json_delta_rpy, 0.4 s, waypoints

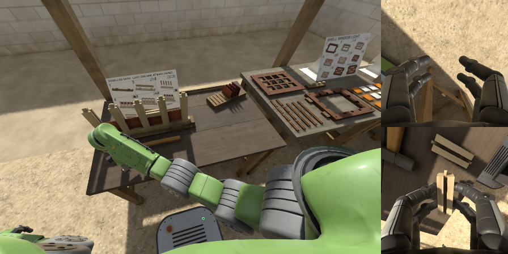R 432 215 811, 0 0 -100, -89 -45 0, 21, tips 19 -16 146, 18 21 146, -18 19 146, -18 -18 145. L 243 692 674, 5 14 -99, 70 70 13, 50, tips 18 33 147, 18 -33 146, -18 -33 146, -18 33 147. Base. Head -14 53. Camera 104 -15 1462, 59 -15 -80, -24 -97 0

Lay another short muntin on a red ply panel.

{"right": {"position": {"x": 85.2, "y": -50.5, "z": 120.5}, "rotation": {"roll": -1.2, "pitch": -0.1, "yaw": -6.6}, "grip": 0.05, "thumb": {"thumb_x": -0.1, "thumb_y": 32.9, "thumb_z": -18.7}, "index": {"index_x": 0.0, "index_y": -45.1, "index_z": -27.7}, "middle": {"middle_x": 0.0, "middle_y": -44.0, "middle_z": -27.5}, "ring": {"ring_x": 0.0, "ring_y": 41.7, "ring_z": -26.4}}, "left": {"position": {"x": 0.4, "y": -0.1, "z": 0.0}, "thumb": {"thumb_x": 0.0, "thumb_y": -0.1, "thumb_z": 0.0}, "index": {"index_x": 0.0, "index_y": -0.1, "index_z": -0.1}, "middle": {"middle_x": 0.0, "middle_y": -0.2, "middle_z": 0.0}, "ring": {"ring_x": 0.0, "ring_y": 0.4, "ring_z": 0.0}}, "base": {"forward": 0.1, "left": -0.1, "turn_left": 0.0}}
